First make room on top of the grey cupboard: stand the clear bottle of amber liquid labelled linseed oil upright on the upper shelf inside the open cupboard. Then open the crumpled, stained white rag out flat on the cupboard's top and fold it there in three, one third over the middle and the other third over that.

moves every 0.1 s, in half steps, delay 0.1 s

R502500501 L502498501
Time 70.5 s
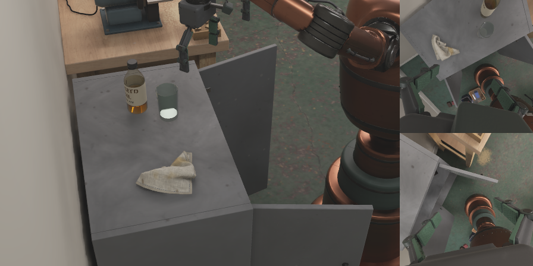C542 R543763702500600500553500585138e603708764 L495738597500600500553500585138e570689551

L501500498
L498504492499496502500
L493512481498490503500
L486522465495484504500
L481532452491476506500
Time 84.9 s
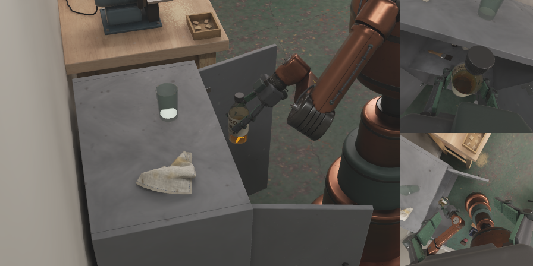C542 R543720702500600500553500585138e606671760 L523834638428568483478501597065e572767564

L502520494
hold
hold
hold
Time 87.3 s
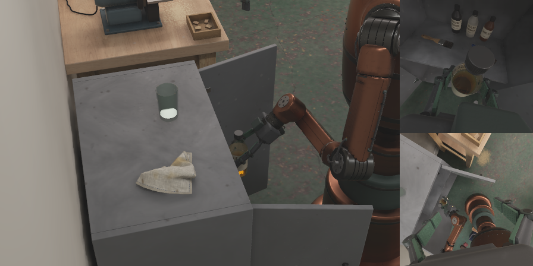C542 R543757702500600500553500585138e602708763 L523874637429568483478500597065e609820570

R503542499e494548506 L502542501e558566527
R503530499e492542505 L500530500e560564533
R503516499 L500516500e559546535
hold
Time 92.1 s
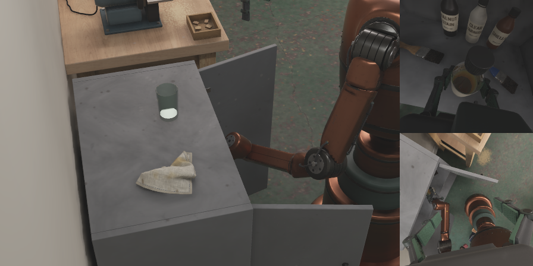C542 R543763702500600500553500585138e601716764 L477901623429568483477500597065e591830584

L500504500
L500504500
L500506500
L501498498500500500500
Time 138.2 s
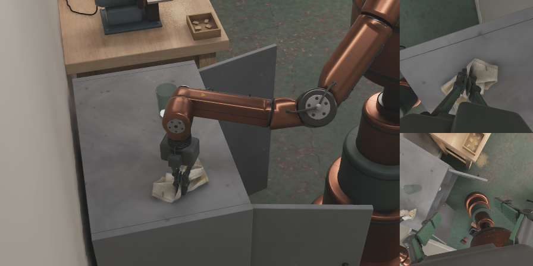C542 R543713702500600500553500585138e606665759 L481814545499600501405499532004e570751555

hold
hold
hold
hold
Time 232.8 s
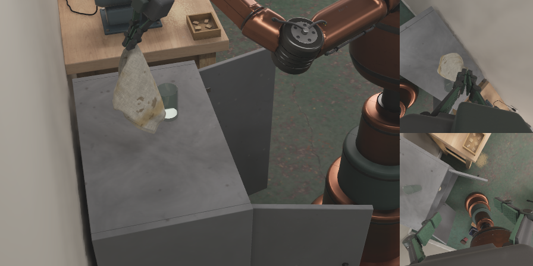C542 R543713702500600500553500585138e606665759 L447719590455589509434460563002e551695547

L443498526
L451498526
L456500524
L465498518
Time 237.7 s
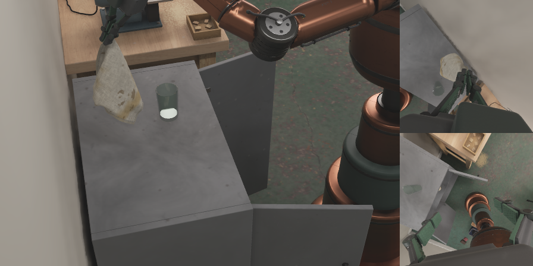C542 R543713702500600500553500585138e606665759 L434719595454589509434460563003e541697560

hold
hold
hold
hold
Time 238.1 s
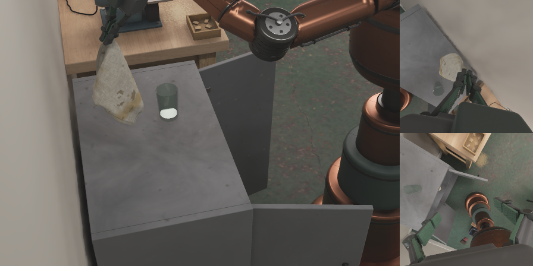C542 R543713702500600500553500585138e606665759 L434719595454589509434460563002e541697560

hold
hold
hold
hold
hold
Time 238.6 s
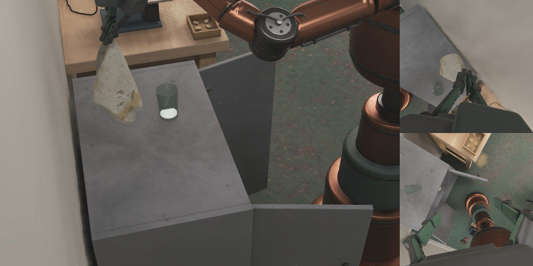C542 R543713702500600500553500585138e606665759 L434719595454588509434460563002e541697560

L506506499
L509516496503500499500
L516532494
L520544491506500499500
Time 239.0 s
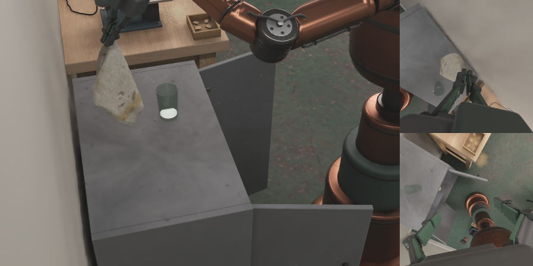C542 R543713702500600500553500585138e606665759 L435721595454589509434459563003e542698558

L526554488507500500500
L531560484507498500500
L535562482506498499500
L538564481507500497500
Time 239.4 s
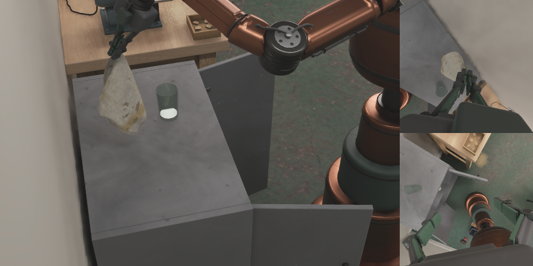C542 R543713702500600499553500585138e606665759 L440732592454588512433457560002e548703551

L541562481
L542562479504500498500
L543560477502500497500
L544562476502500497500
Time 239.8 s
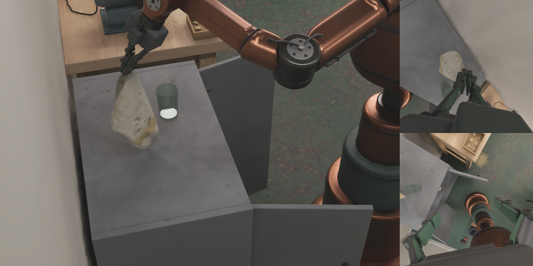C542 R543713702500600499553500585138e606665759 L447743589456588515433456560002e556707543

L544560476503500495500
L543560477e542510463
L544556476503500495500
L546556472
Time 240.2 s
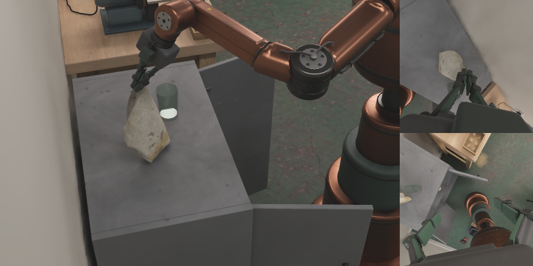C542 R543713702500600499553500585138e606665759 L455755584458589516431457559003e563709536

L549552472504500498500
L549554472504500498500
L547552471
L546552472502502497500
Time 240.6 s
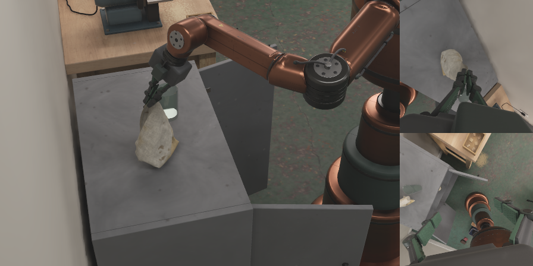C542 R543713702500600499553500585138e606665759 L464765579459589518431456558003e572712531

L547552471502500497500
L549552472503500495500
L550554470
L550552470
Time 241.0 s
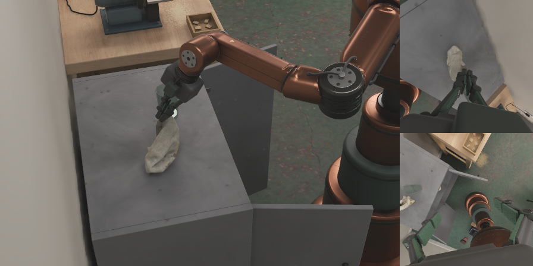C542 R543713702500600499553500585138e606665759 L471773574461590520430457557002e580716526

L550554470501500498500
L548552469500500496500
L546552472
L546552472500500496500
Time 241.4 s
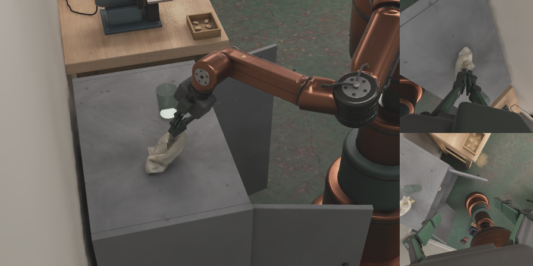C542 R543713702500600499553500585138e606665759 L479782569462590520430458557002e588720523

L550554470
L551552468
L552552467501500498500
L552550467
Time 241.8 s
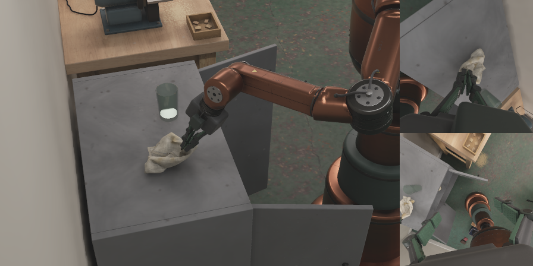C542 R543713702500600500553500585138e606665759 L488792563463591521429458557003e597724521

L551548468502498497500
L550546470
L551544471e546506491
L554544470
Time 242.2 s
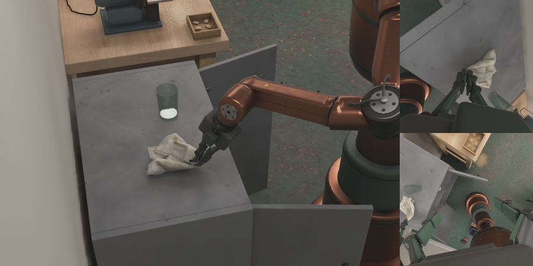C542 R543713702500600500553500585138e606665759 L498802557464591521428459556003e606726519

L555544469
L554544468
L548538469
L544534471501500498500
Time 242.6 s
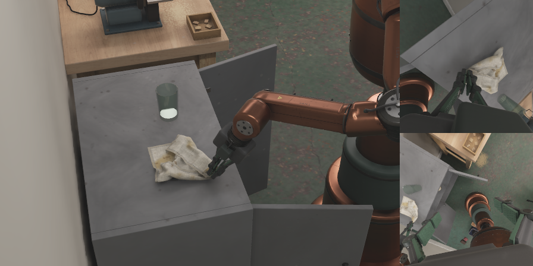C542 R543713702500600500553500585138e606665759 L506808552464591521428459556003e615727518

L536526478
L527518484
L515510491
L507504497
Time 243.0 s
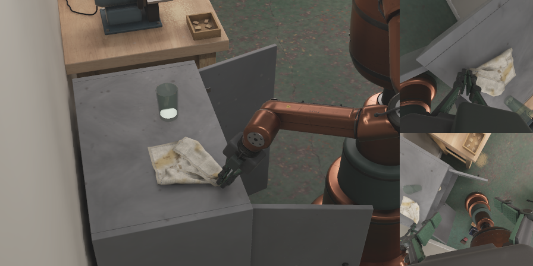C542 R543713702500600500553500585138e606665759 L512812549465591522428459556002e620728518

hold
hold
hold
hold
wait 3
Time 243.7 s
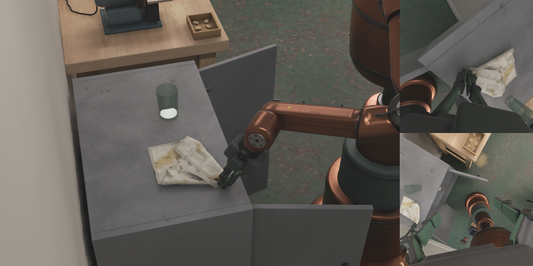C542 R543713702500600500553500585138e606665759 L512812549465591522428459556003e620728518

hold
hold
hold
hold
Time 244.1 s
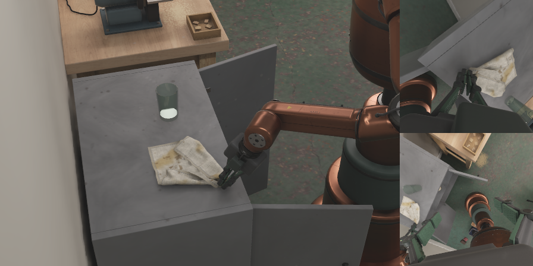C542 R543713702500600500553500585138e606665759 L512812549465591522428459556003e620728518

hold
L502500501500500500531
L502502501
hold
L500502500
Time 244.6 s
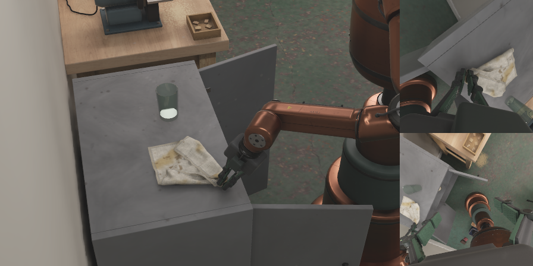C542 R543713702500600500553500585138e606665759 L512813549465591522428459556018e620728518

hold
hold
hold
hold
